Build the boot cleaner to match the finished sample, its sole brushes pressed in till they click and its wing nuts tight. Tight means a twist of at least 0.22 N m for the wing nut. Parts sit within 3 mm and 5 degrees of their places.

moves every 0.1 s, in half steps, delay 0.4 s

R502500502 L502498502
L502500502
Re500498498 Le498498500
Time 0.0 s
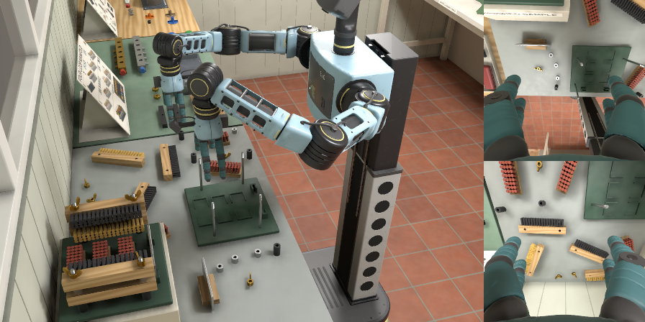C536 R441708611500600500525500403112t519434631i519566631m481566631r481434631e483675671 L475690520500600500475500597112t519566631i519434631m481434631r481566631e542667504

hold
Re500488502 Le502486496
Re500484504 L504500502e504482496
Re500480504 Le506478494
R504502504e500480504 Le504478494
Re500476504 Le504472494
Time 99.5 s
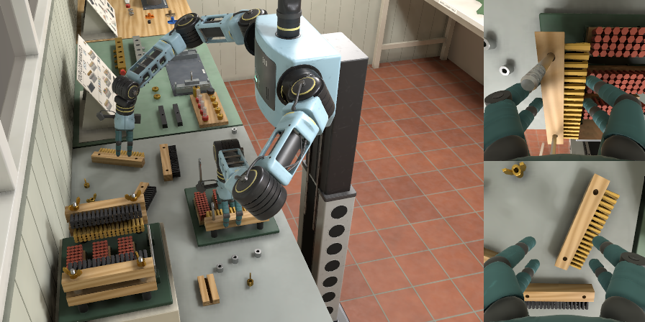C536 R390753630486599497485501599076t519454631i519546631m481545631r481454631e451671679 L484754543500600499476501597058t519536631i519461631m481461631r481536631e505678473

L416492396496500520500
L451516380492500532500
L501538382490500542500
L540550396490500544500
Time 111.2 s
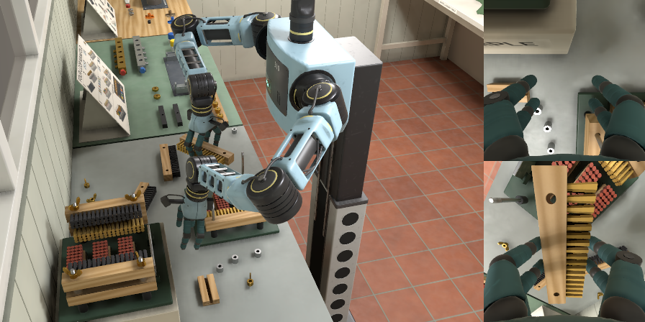C536 R468727584499600500451499413051t519468631i519535631m481535631r481467631e451663658 L457751517477597494477500597073t519544632i519456631m481456631r481544631e513671463

hold
hold
hold
hold
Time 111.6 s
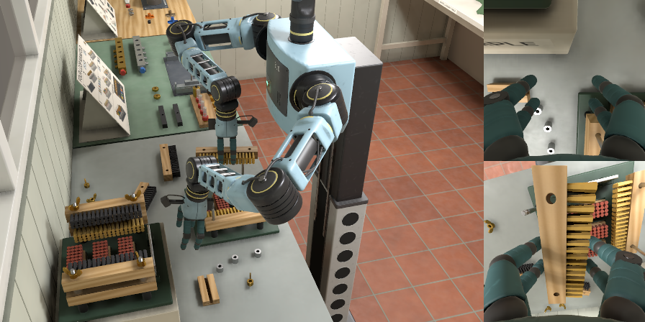C536 R484729581499600500510500401051t519468631i519535631m481535631r481467631e449664648 L457751517477597494477500597073t519544632i519456631m481456631r481544631e513671463

R490500518
R476502536
R464504550
R462506552
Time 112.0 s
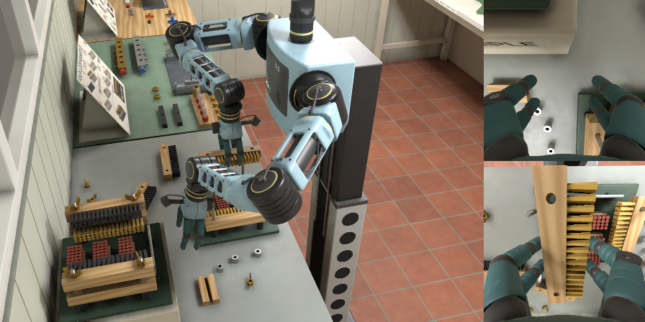C536 R486731582500600500524500403051t519468631i519535631m481535631r481467631e449664647 L457751517477597494477500597073t519544632i519456631m481456631r481544631e513671463

R474508536
R488510520
R498516506
R500520500
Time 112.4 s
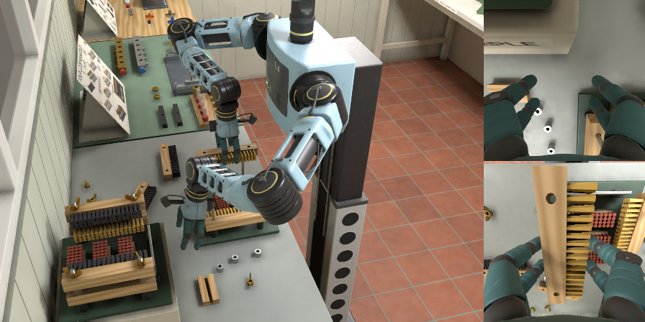C536 R483731586500600500524500403051t519468631i519535631m481535631r481467631e450663654 L457751517477597495477500597073t519544632i519456631m481456631r481544631e513671462

hold
hold
hold
hold
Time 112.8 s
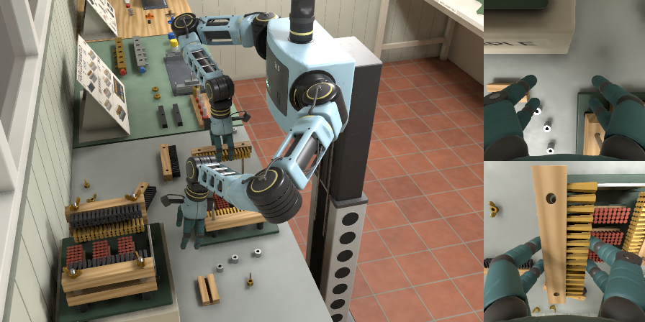C536 R479733590500600500524500403051t519468631i519535631m481535631r481467631e452663660 L457751517477597494477500597073t519544632i519456631m481456631r481544631e513671463

hold
R502512502500498500500
R502522504
R502526504
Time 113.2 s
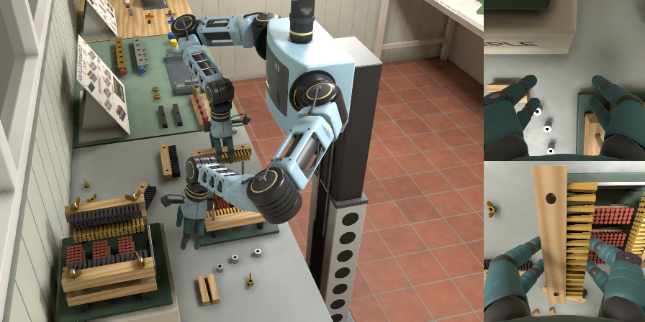C536 R479735590500600500524500403051t519468631i519535631m481535631r481467631e452664660 L457751517477597494477500597073t519544632i519456631m481456631r481544631e513671463

R502520502
hold
R502504500
hold
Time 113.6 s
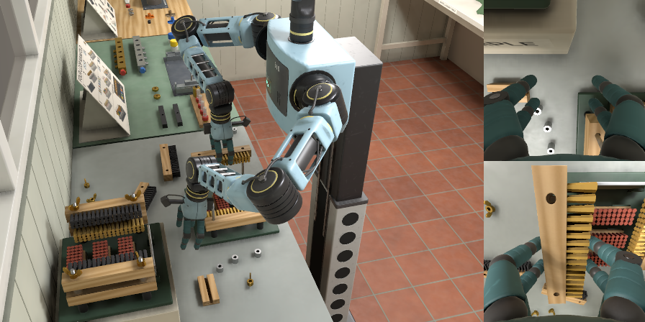C536 R479737591500600500525500403051t519468631i519535631m481535631r481467631e452664660 L457751517477597494477500597073t519544632i519456631m481456631r481544631e513671463

hold
hold
R502530502
R502562502
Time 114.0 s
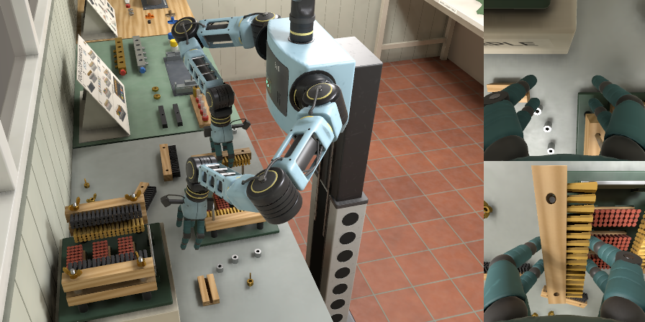C536 R479740591500600500525500403051t519468631i519535631m481535631r481467631e452666660 L457751517477597494477500597073t519544632i519456631m481456631r481544631e513671463

R502588502
R502590502
R502568502
R502540502
R502516502
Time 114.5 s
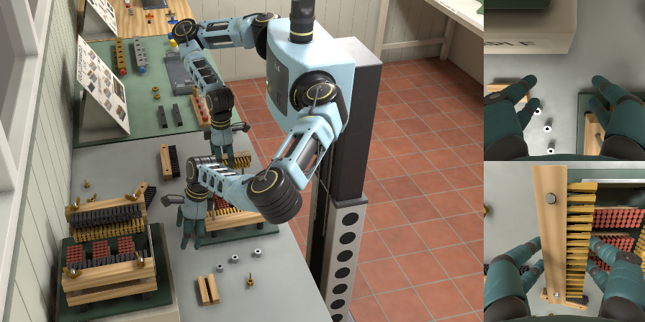C536 R479744591500600500525500403051t519468631i519535631m481535631r481467631e453668659 L457751517477597494477500597073t519544632i519456631m481456631r481544631e513671463

hold
hold
R502500500
hold
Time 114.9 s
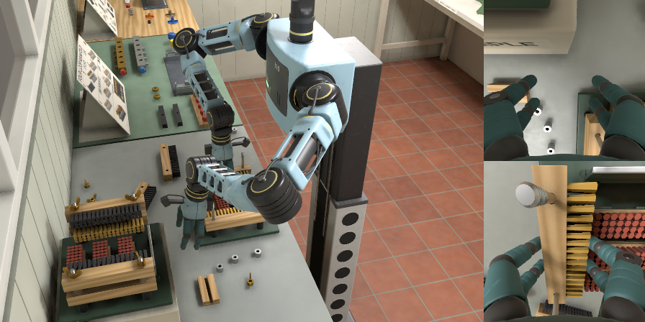C536 R479756591500600500525500403051t519468631i519535631m481535631r481467631e453674657 L457751517477597494477500597073t519544632i519456631m481456631r481544631e513671463

hold
R502500502
Rt500512498i500480496m500480496r500518496 L504494494498484504500t500490500i500511500m500511500r500489500
Rt500499500i500499500m500499500r500499500 L506488484496452512500
